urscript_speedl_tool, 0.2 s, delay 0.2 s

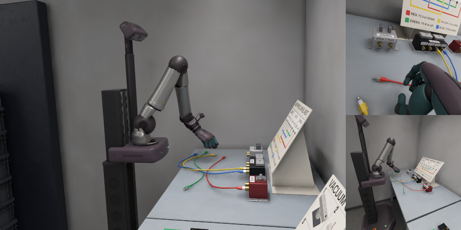R 202 443 1786, 24 95 20, 69 -2 -72, 9, tips 17 30 106, 18 64 108, 6 43 74, -10 40 66, -21 39 59. Base. Camera 510, -1 13 99, 100 5 0

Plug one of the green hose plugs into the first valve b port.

speedl(in_tool([0.114, -0.142, 0.095, 0.20, 0.01, -0.51]), a=5)
rq_move(230)
set_thumb([0.000, 0.000, 0.000])
set_index([0.000, 0.000, 0.000])
set_middle([0.000, 0.000, 0.000])
set_ring([0.000, 0.000, 0.000])
set_little([0.000, 0.000, 0.000])
set_base([0.000, 0.000, 0.00])
